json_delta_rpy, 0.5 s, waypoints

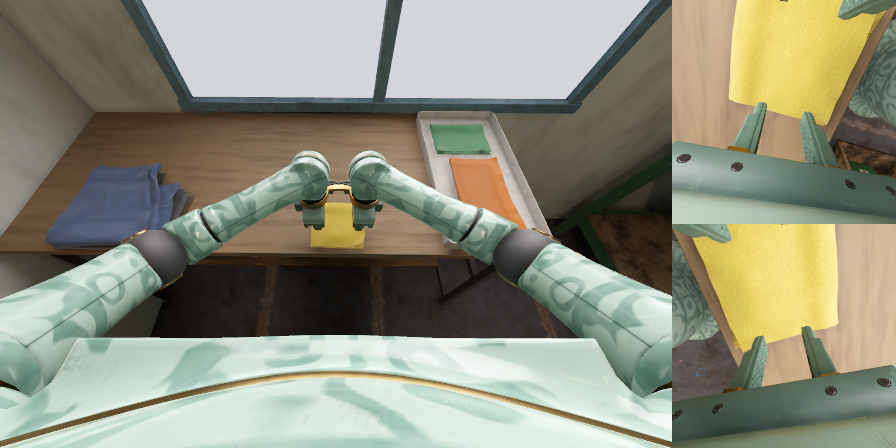R 462 -60 836, 13 2 -99, 99 0 13, 40. L 462 49 837, 14 -2 -99, -99 0 -14, 40. Base. Head 0 60. Camera 116 0 1408, 50 0 -87, 0 -100 0

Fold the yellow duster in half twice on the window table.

{"right": {"position": {"x": -13.9, "y": 11.8, "z": -15.0}, "rotation": {"roll": 0.0, "pitch": 3.2, "yaw": 0.0}, "grip": 0.06}, "left": {"position": {"x": 0.9, "y": 6.0, "z": -0.8}, "rotation": {"roll": 0.0, "pitch": 0.2, "yaw": 0.0}, "grip": 0.37}, "base": {"forward": 0.0, "left": -0.1, "turn_left": 0.0}, "head": {"pan": 0.0, "tilt": -0.4}}
